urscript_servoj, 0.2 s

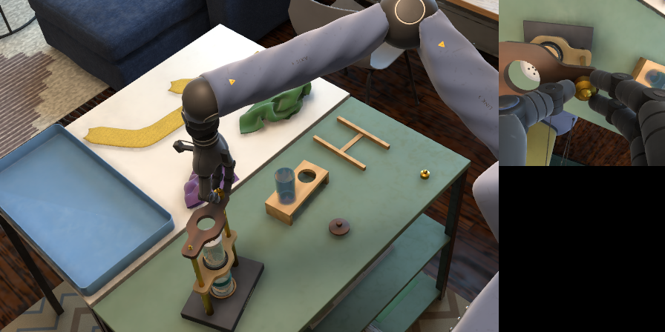R joints 121 -2 -113 81 -71 34 -132, 763 194 342, 1 0 -100, 56 -83 0, 14, tips 0 -19 176, 15 18 178, -15 19 178. Torso joints 678. Camera -234 614 1576, 60 -31 -73, -56 -82 -11
servoj([2.1077, -0.0306, -1.9707, 1.4142, -1.2458, 0.5942, -2.2980])
rq_move(231)
set_thumb([0.000, -0.019, 0.176])
set_index([0.015, 0.018, 0.178])
set_middle([-0.015, 0.019, 0.178])
set_torso([0.678])

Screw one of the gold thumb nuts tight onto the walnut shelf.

servoj([2.0893, -0.0267, -1.9472, 1.4036, -1.2743, 0.5827, -2.1479])
rq_move(255)
set_thumb([0.000, -0.006, 0.172])
set_index([0.015, 0.008, 0.175])
set_middle([-0.015, 0.009, 0.174])
